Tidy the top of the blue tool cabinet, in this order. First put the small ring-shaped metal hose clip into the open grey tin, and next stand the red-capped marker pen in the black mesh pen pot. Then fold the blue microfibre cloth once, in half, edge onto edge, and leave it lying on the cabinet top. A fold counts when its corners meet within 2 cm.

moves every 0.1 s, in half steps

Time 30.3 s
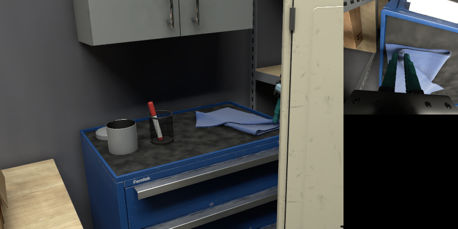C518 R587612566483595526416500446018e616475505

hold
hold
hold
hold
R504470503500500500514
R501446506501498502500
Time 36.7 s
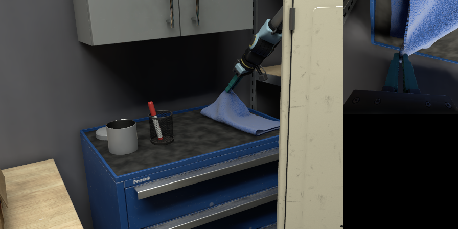C518 R550594621458577549425500434007e616488532

hold
R499498498
hold
hold
hold
R498514505498502501500
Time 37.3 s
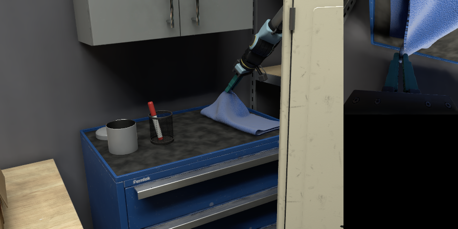C518 R550595620458577549425500434007e615488532

R496530513497504499500
R493540517499504498500
R490540516499504498500
R491540518499504498500
R492540515499504498500
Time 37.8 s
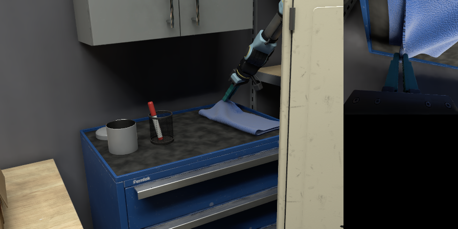C518 R548606625461578549422500437007e610494539

R494534514499504498500
R495528512499502498521
R496516506
hold
R502498499
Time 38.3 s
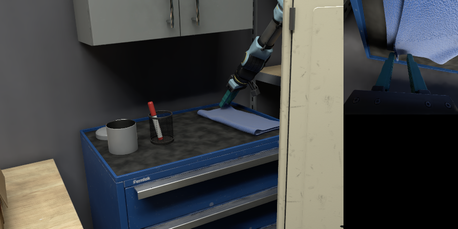C518 R547611628462579549421500438028e607499543

hold
hold
hold
R504498504504500494500
R511494512509500487500
R513490518512500480500
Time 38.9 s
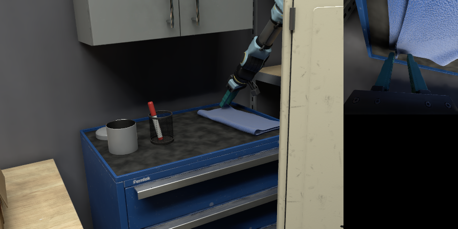C518 R548611629466579551422506438028e603498541

R518490522513502478500
R516492523512500480500
R519496524511500486500
R521502523507500492500
R518510518
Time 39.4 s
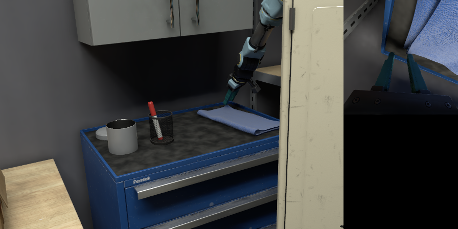C518 R552610635478578559424523440028e591499537

R513514512
R506514504
R502510499
hold
hold
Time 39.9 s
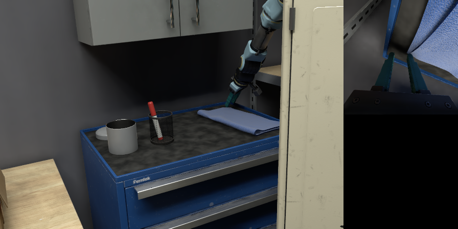C518 R554613637478578559424524440028e592501540

hold
R504478489
R505456475500502500540
R508448449496510502540
R512454427492516506540
R518458415490520507540
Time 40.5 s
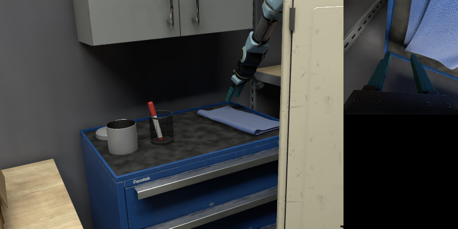C518 R556604627480579558420520444049e591492528

R520460411488522508500
R516462407488522508500
R518464408488522508500e484466405
R518464408487522509500
R518464410488522508500
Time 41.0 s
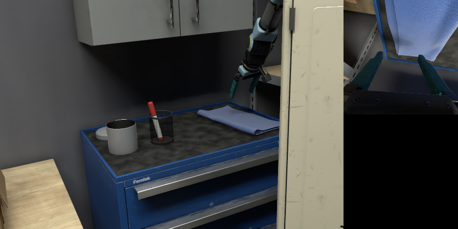C518 R561594602484583553409508460080e589482503

R516466416490522507500
R514472426490518507500e515480427
R511478445491514505500e524484454
R508486467495510503500e524488477
R504494485e515494490
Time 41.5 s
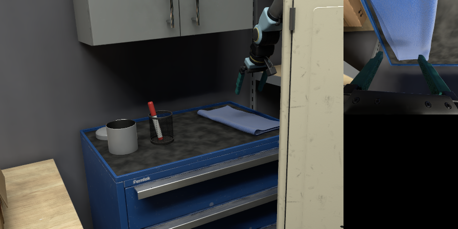C518 R564588585487586549403500474080e594476487

Re504498498
R500498500
hold
hold
hold
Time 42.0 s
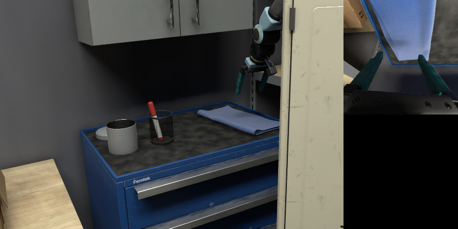C518 R565587584487587548403500475080e595476487

hold
hold
hold
hold
hold
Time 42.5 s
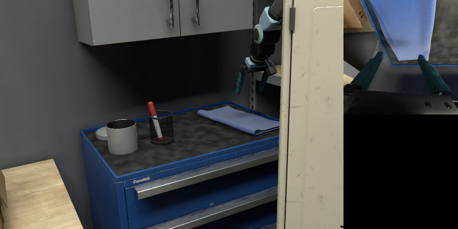C518 R565587584487587548403500475080e594476487

done
